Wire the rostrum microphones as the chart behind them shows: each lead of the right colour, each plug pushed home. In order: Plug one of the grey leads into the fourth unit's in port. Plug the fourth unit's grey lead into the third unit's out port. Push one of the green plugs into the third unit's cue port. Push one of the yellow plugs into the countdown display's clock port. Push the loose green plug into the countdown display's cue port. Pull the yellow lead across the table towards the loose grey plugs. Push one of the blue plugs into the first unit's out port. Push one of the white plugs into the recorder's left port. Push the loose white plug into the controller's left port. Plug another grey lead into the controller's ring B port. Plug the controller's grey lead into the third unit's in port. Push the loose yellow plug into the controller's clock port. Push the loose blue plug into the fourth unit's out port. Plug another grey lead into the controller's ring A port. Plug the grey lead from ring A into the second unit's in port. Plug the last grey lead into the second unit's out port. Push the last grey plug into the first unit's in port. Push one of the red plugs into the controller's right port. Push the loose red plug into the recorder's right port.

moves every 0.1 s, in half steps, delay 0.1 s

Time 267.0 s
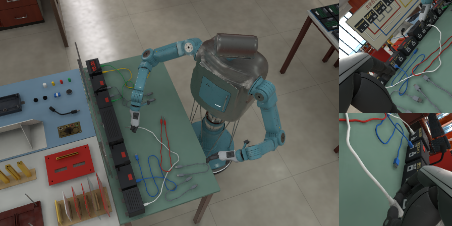C558 R459942497472596493515497401002t518535606i518557608m507545563e486882591 L579908427471596501596529497096t515512623i521394624m504394625e666902462

R472536488499470494500t501513494i503487492
R473526489499484497500t501513493
R483514493500494500500
Rt501510495i503489493
Rt500506497i501493496
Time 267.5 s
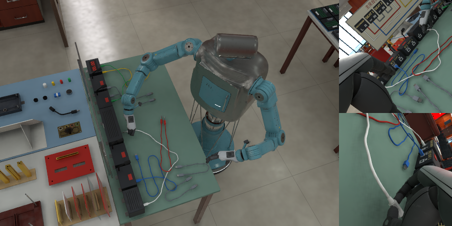C558 R453948495476596489529497405001t518535606i520557608m507545563e485883584 L579908427471596501596529497096t515512623i521394624m504394625e666902462

Rt500505498i500494496
hold
hold
R496502502498518511500
R494502501496534519500
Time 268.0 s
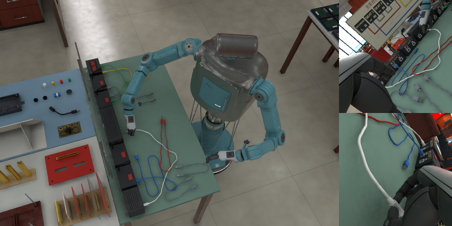C558 R453948495473596490525497403002t517535606i519557608m507545563e485883586 L579908427471596501596529497096t515512623i521394624m504394625e666902462

R498498499496526517500i501493496
Rt501507497i501492495
Rt501505498i501494497
hold
R502500501499498497500
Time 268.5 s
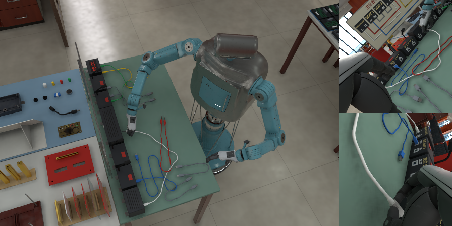C558 R452948495465593492514497401002t518534606i519557608m507545563e486885588 L579908427471596501596529497096t515512623i521394624m504394625e666902462

R502502501501488491500
R500502500503478488500
R501500498504472483500
R501500498504474483500
R501498498502482489500
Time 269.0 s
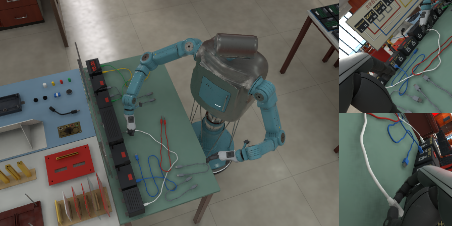C558 R453948495477597489531497405002t518534606i519557608m507545563e484882583 L579908427471596501596529497096t515512623i521394624m504394625e666902462

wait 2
R500500500
hold
R497500501499500502500
hold
R496500499499500502500
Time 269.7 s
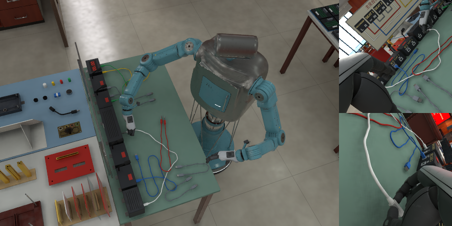C558 R453948495479597488534496406002t518534606i519557608m507545563e484882582 L579908427471596501596529497096t515512623i521394624m504394625e666902462

R494500498
R492500497
R492498497
R489498498
R488500497
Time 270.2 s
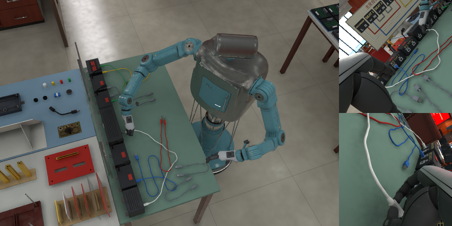C558 R451948494478597488534496406002t518534606i519557608m507545563e484882581 L579908427471596501596529497096t515512623i521394624m504394625e666902462

R482502495
R480500494
R486500495
Rt500506497i501492495
R496500499t500508497i501491494
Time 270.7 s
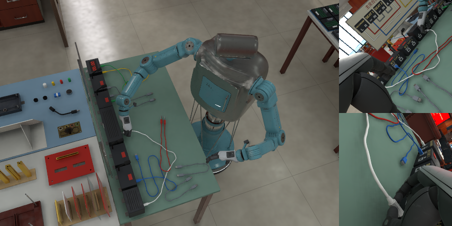C558 R448948493478597488534496406002t519534606i519557608m507545563e484883578 L579908427471596501596529497096t515512623i521394624m504394625e666902462

Rt501509496i502489493
Rt501511495i503488493
R491500499499500504500t501512495i503487492
R482500495497502508500t501513494
R475498495496502509500i503487491
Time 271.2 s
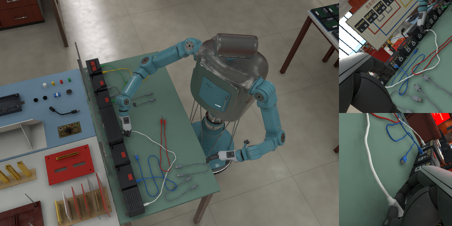C558 R447948493476596488534496406001t519535605i519557607m507545563e484883577 L579908427471596501595530497096t515512623i521394624m504394625e666902462

R472496495497500508500
R469498496498502506500
R471498497498502506500
R477496499
hold
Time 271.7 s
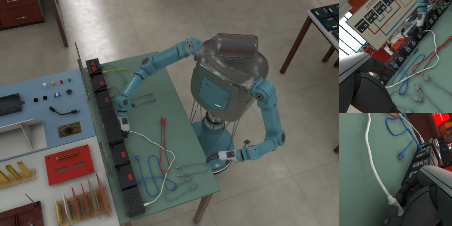C558 R443948492472595486535497406001t520535605i519557607m507545563e485883575 L580908427470596501595530497096t515512623i521394624m504394625e666902462

hold
R491498499t500509496i502491495
R501500498500500500500t500503499i501497499
Rt500499500i500501500
R503496499501502498500t500499500
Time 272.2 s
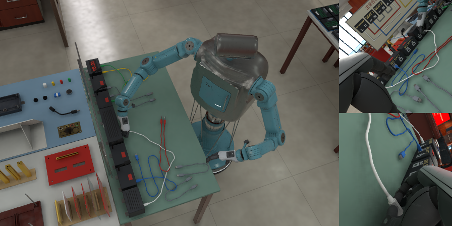C558 R443948492472595486535497406002t520535605i519558608m507545563e484883576 L579908427471596501596529497096t515512623i521394624m504394625e665902462

R513470506501512498500t500498501i500502500
R528442516501524498500t499497500i499502500
R535442526502540497500i499504500m500500502
R535458531502552494500t499499500m500499506
R533474530500556493500t499500501
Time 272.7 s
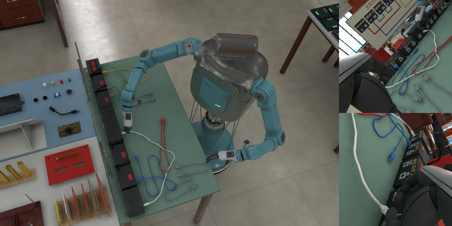C558 R450937497471596496508498400007t519531605i518562608m507544565e482878589 L579908427470596501595530497096t515512623i521394624m504394625e666902462

R528484526499554494500t499500501m500500506
R515492517498536496500m500500506
R503496507498514499500t499500500
R500500500m500500503
hold
